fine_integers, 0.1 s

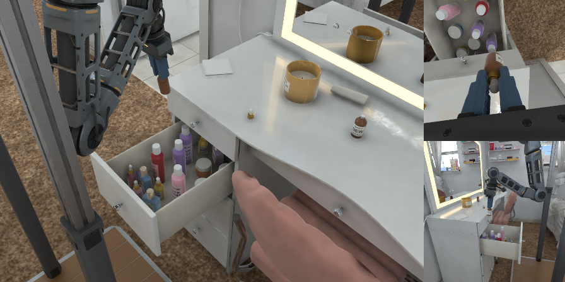R 536 104 405, 14 0 -99, 0 100 0, 18. Camera -59 -716 1097, 51 52 -69, 72 -69 2
53639,10419,40481,-23,29979,-48,1809

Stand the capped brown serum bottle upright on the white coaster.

55142,10667,40732,-23,29935,-21,1363
